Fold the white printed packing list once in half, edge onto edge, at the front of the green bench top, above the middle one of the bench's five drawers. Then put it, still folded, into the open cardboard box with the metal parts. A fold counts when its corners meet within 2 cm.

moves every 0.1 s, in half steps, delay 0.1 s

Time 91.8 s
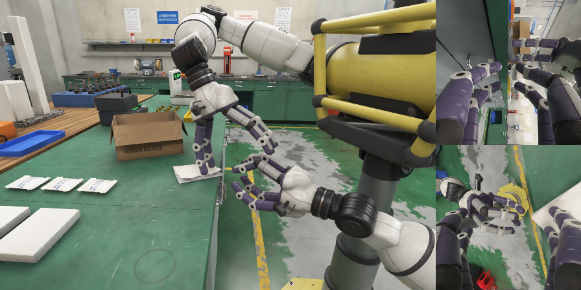C521 R514574420543588481418547532201t529383735i529617734m471616735r471384735e491464547 L520593422420500560500400500033t529529735i529471734m471470735r471530735e683634318

R522500533502474498500e501490492
R518500532502476498500e506474487
R517500528502478496500e503478488
R513500528502480496500
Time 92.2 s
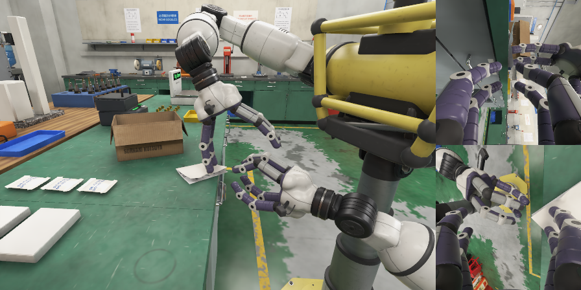C521 R518574427545588490413547516201t529383735i529617734m471617735r471384735e492462547 L520593422420500560500400500033t529529735i529471734m471470735r471530735e683634318

R509500523502484498500
R507500513502490500500
R503500504
hold
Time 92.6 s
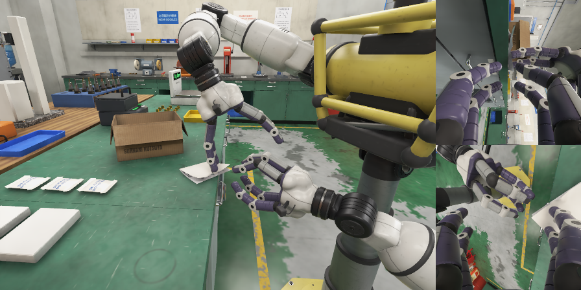C521 R521574432547588496412547506201t529383735i529617734m471617734r471384735e492461547 L520593423420500560500400500033t529529735i529471734m471470735r471530735e683634318

hold
hold
L497496506
L497492512e501504528
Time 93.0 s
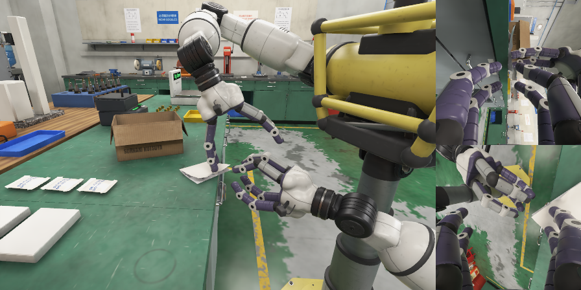C521 R521574432547588496412547506201t529383735i529617734m471617734r471384735e492461546 L520593422420500560500400500033t529529735i529471734m471470735r471530735e683634318

L494490515e503504543
L494490519e502502549
L491490523e498500550
L489492525e498500552
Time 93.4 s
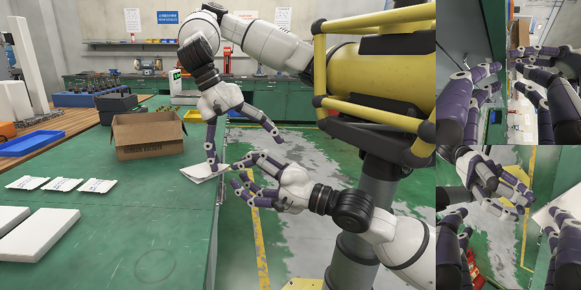C521 R521574432547588496412547506201t529383735i529617734m471617734r471384735e492461546 L519591426420500560500400500033t529529735i529471734m471470735r471530735e683635325

L489494525e501498559
L487496527e504496567
L482500530e501494575
L476504531e497494574
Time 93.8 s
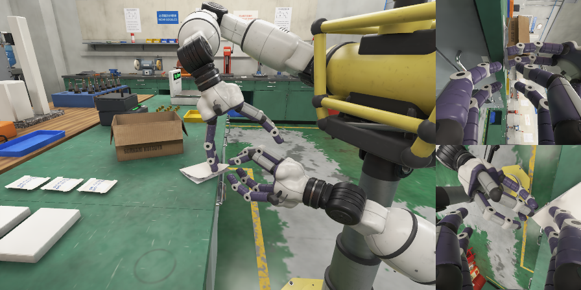C521 R521574432547588496412547506201t529383735i529617734m471617734r471384735e492461546 L516590431420500560500400500033t529529735i529471734m471470735r471530735e683635338

L476504529e495492572
L481506522e501490561
L490512513e507490541
L496520503e511492524
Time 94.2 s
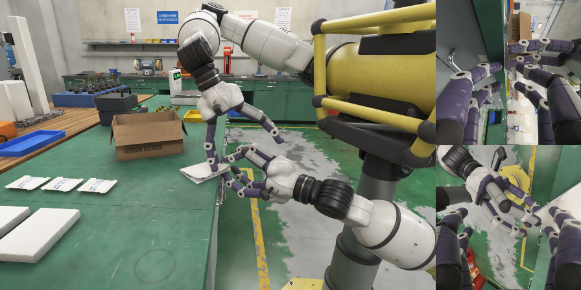C521 R521574432547588496412547506201t529383735i529617734m471617734r471384735e492461546 L511591437420499561500400500033t529529735i529471734m471470735r471530735e683633351

L498526498e516492516
L500528498e516492516
L500528500e513496506
L500528502e509498495
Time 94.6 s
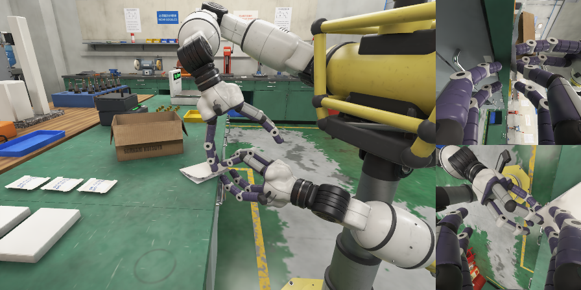C521 R521574432547588496412547506201t529383735i529617734m471617734r471384735e492461546 L511595437420499561500400500033t529529735i529471734m471470735r471530735e685632355

L500520500e503500490
L502516500e501502492
Le502502496
L500504502
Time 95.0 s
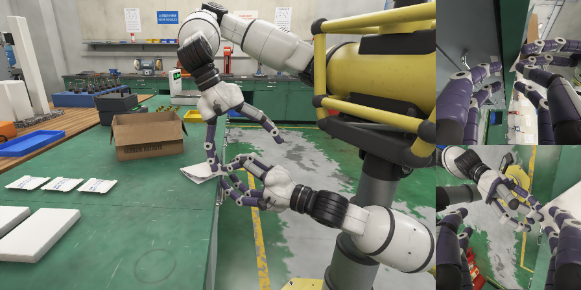C521 R521574432547588496412547506201t529383735i529617734m471617734r471384735e492461546 L511600438420499560500400500033t529530735i529471734m471470735r471530735e686632353

hold
hold
L500492500
L500484498
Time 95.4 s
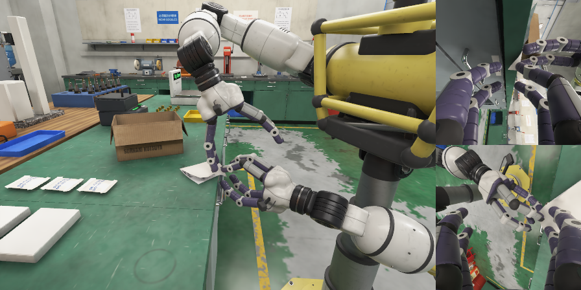C521 R521574432547588496412547506201t529383735i529617734m471617734r471384735e492461546 L511601438420500560500400500033t529530735i529471734m471470735r471530735e686632353

L502480498
L504478498
L511476495
L517480492
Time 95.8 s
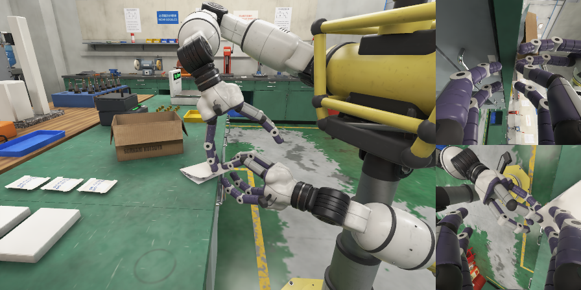C521 R521574432547588496412547506201t529383735i529617734m471617734r471384735e492461546 L511597438420500560500400500033t529530735i529471734m471470735r471530735e687631356

L522486487
L524490483500500500500
L524494483
L522494483
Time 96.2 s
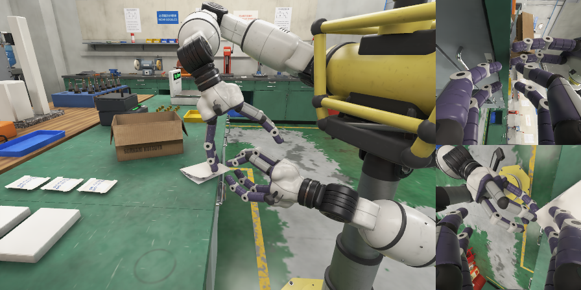C521 R521574432547588496412547506201t529383735i529617734m471617734r471384735e492461546 L516594435420500560500400500033t529530735i529471734m471470735r471530735e691630356

L520498482
L518498482
L514500484
L512500487e509500475
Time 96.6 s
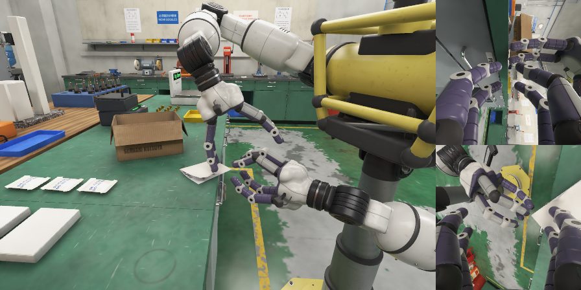C521 R521574432547588496412547506201t529383735i529617734m471617734r471384735e492461546 L520593431420500560500400500033t529530735i529471734m471470735r471530735e696629352

Le504500482
hold
hold
L500500500
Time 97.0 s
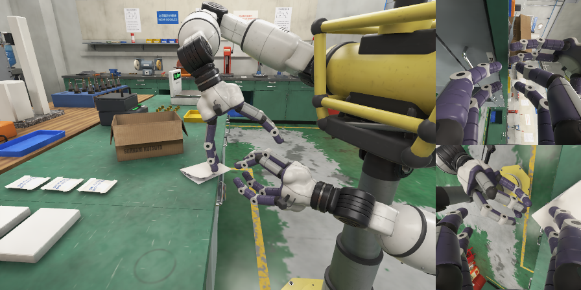C521 R521574432547588496412547506201t529383735i529617734m471617734r471384735e492461546 L522593429420500560500400500033t529530735i529471734m471470735r471530735e697629349

hold
R500498500
R498494500
R498488500
R500482500
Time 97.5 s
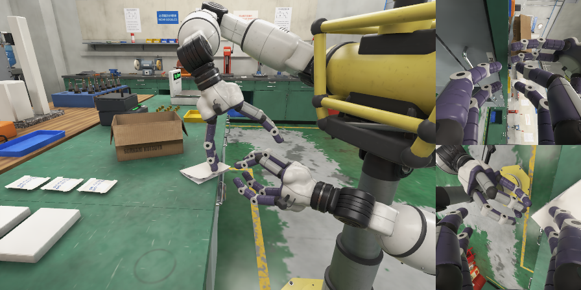C521 R521573432547588496412547506201t529383735i529617734m471617734r471384735e492461546 L522593429420500560500400500033t529530735i529471734m471470735r471530735e697629349

R500478500
R502474500
R500472500
R500474500
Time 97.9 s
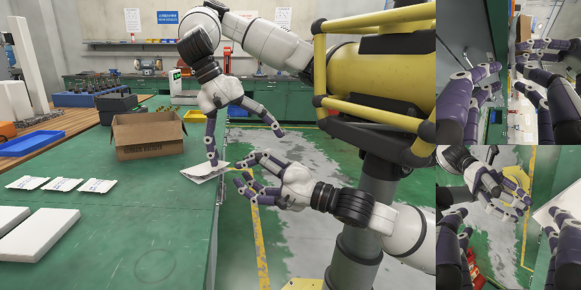C521 R521568432547588496412547506201t529383735i529617734m471617734r471384735e493459547 L522593429420500560500400500033t529530735i529471734m471470735r471530735e697629349

R498478498500500498500
R500486498
R500492500
hold
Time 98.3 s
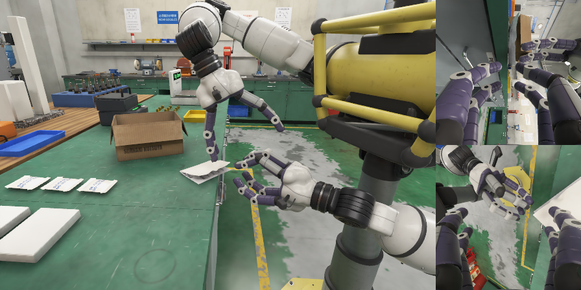C521 R521564432547588496412548506201t529383735i529617734m471617734r471384735e495457548 L522593429420500560500400500033t529530735i529471734m471470735r471530735e697629349

hold
R500500500
hold
L500498486504498498500t500501500i500499500m500499500r500501500
L501496462509496493500
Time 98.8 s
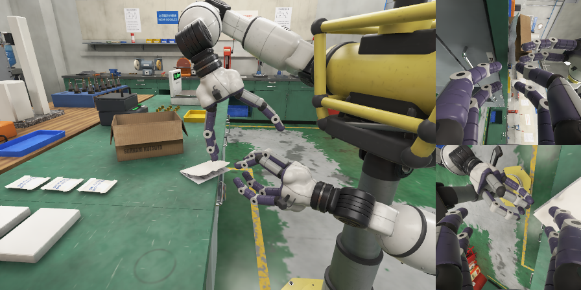C521 R521563432548588496412548506201t529383735i529617734m471617734r471384735e495457548 L522593429420500560500400500033t529530735i529471734m471470735r471530735e697629349

L502496450515494490500
L503496458518492486500
L501496478520494484500t500501500i500499500m500499500r500501500
L499496492524496483500
